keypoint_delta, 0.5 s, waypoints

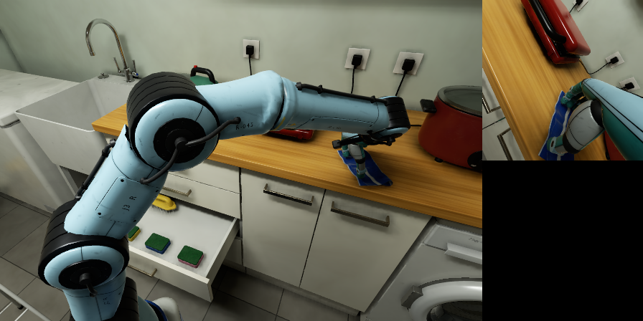R 335 482 592, 27 96 3, -4 -3 100, 80, tips 18 10 149, 24 108 149, 5 108 149, -15 106 145, -33 108 129. Camera 1000, -1 62 79, 100 2 0

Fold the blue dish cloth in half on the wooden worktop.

R502487500494502485504500510t500491499i500503500m500503500r500506500l500502499
